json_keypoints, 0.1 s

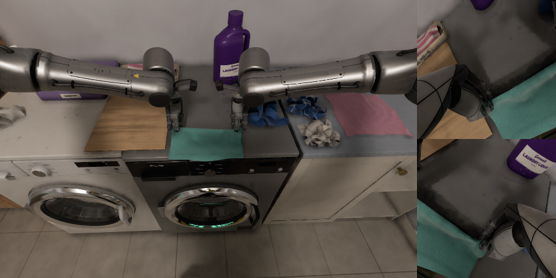R 616 -97 53, -40 0 -92, 92 0 -40, 0, tips 18 47 132, 24 61 136, 6 59 134, -12 55 131. L 615 109 52, -40 0 -91, -91 0 40, 0, tips 18 -47 132, 25 -62 135, 6 -60 134, -11 -57 132. Base. Head 0 49. Camera 135 0 547, 66 0 -76, 0 -100 0
{"right": {"points": [663.3, -96.7, 163.4, 606.4, -96.7, 57.2, 624.8, -96.6, 49.3], "thumb": [18.1, 47.2, 132.3], "index": [24.2, 60.5, 135.7], "middle": [6.1, 59.1, 134.2], "ring": [-11.8, 55.4, 131.3]}, "left": {"points": [663.5, 108.3, 162.0, 605.9, 108.8, 56.2, 624.2, 108.8, 48.2], "thumb": [18.2, -47.3, 132.2], "index": [25.2, -61.5, 135.1], "middle": [6.2, -60.3, 134.4], "ring": [-11.1, -57.0, 131.6]}, "base": [0.0, 0.0, 0.000], "head": [0.000, 0.851]}

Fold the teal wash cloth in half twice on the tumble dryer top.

{"right": {"points": [684.1, -96.7, 160.0, 626.5, -96.7, 54.2, 644.8, -96.6, 46.1], "thumb": [19.1, 61.1, 126.4], "index": [22.5, 49.1, 131.3], "middle": [5.9, 55.1, 132.4]}, "left": {"points": [683.5, 108.3, 159.5, 625.6, 108.8, 54.0, 643.9, 108.8, 45.8], "thumb": [19.2, -61.3, 126.3], "index": [23.0, -51.2, 131.1], "middle": [6.1, -56.9, 133.0]}}
